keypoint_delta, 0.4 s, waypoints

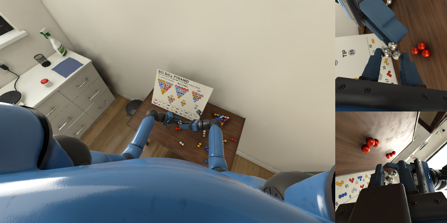R 105 815 326, -84 51 19, -49 -57 -66, 30. L 81 813 358, 80 60 9, -55 78 -30, 37. Base. Head 9 62. Camera 903, 0 88 47, 100 0 0

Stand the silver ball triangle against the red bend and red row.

R500500500485483480515517519 L500500500520471511480528489 B500500500
